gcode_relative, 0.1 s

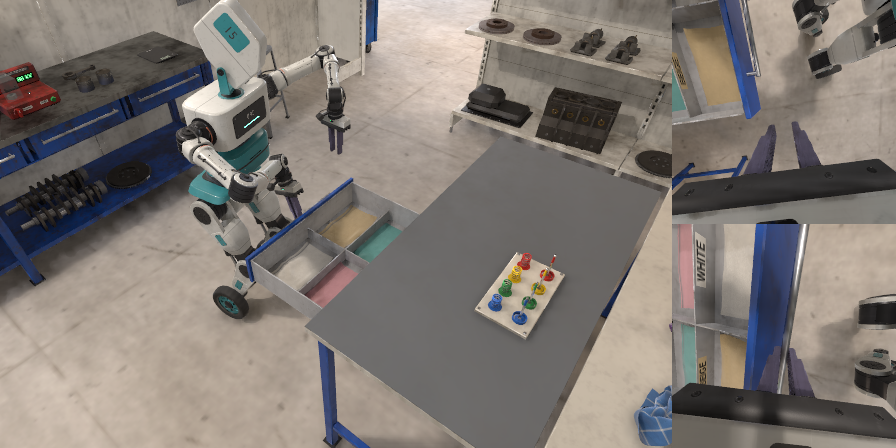R 372 -64 761, 33 -7 -94, -92 19 -33, 14. L 380 259 912, 0 0 -100, -98 20 0, 30. Base. Camera 1225 -1258 2052, -36 64 -67, 88 47 -2

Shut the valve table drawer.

T1 G91 G1 X10.8 Y-1.9 Z0.0 A0.0 B0.0 C0.0 S0.0
